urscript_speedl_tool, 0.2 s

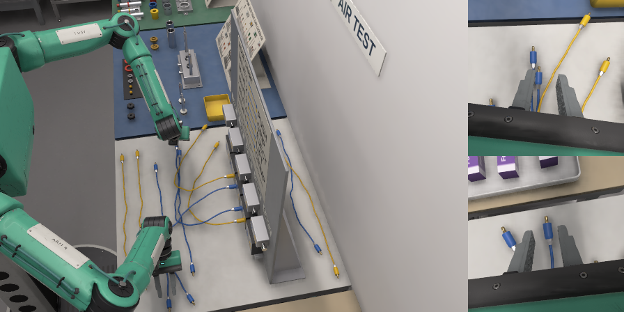R -201 1295 575, 11 82 -56, -98 -1 -19, 31. L -209 1236 1165, 3 82 57, 100 0 -5, 28. Base. Camera 1355, 0 76 65, 100 0 0

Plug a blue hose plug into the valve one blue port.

speedl(in_tool([0.000, 0.000, 0.000, 0.00, 0.00, 0.00]), a=5) # right
rq_move(182) # right
speedl(in_tool([0.040, -0.060, 0.129, 0.28, 0.00, -0.40]), a=5) # left
rq_move(189) # left
set_base([0.000, 0.000, 0.00])
